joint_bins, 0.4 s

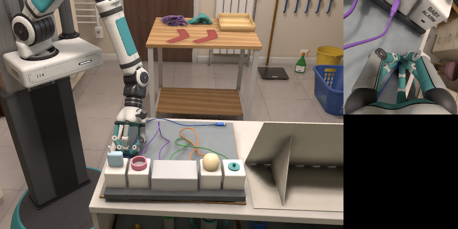R joints -24 41 120 98 -39 78, 557 47 880, 41 -50 -76, -89 -41 -20, 11, tips 0 -14 142, 10 -4 141, 6 9 141, -6 14 143, -13 -9 142. Torso joints 732. Base. Camera 1299 -414 1560, -64 56 -53, 67 75 0

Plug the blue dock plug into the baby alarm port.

128 120 130 135 127 119 0 128 128 128 128 128 128 128 128 128 128 128 128 128 128 128 128 128 128 128
